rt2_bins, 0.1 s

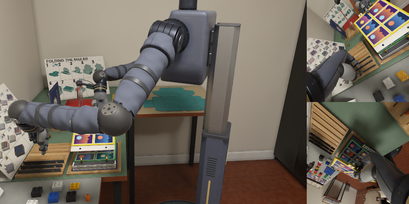R 406 139 160, -44 88 -18, 8 -16 -98, 0, tips 15 38 124, 24 53 125, 6 53 125, -10 43 56, -22 42 51. L 465 404 128, 0 0 -100, -43 90 0, 1, tips 15 -35 124, 16 -58 126, 6 -43 74, -10 -40 66, -21 -39 60. Base. Camera -174 1056 631, 30 -89 -35, -94 -33 2

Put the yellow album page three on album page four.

0 128 128 126 128 128 128 255 128 128 128 128 128 128 128 128 128 128 128 128 128 128 128 128 128 128 128 128 128 254 128 128 128 128 128 128 128 128 128 128 128 128 128 128 128 128 128 128
